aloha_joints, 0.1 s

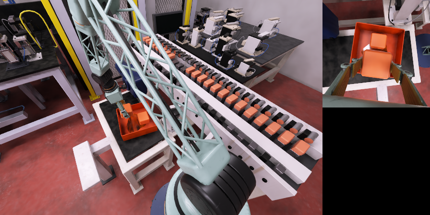R joints -6 50 111 -24 25 -47, 732 16 803, -5 -18 -98, -97 25 1, 99. Torso joints 155. Base. Camera 45 166 1582, 54 -38 -75, -57 -82 0
[-0.105, 0.874, 1.934, -0.416, 0.438, -0.825, 0.56, 0.155, 0.000, 0.000, 0.000]

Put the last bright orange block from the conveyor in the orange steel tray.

[-0.105, 0.914, 1.934, -0.450, 0.392, -0.788, 0.51, 0.155, 0.000, 0.000, 0.000]
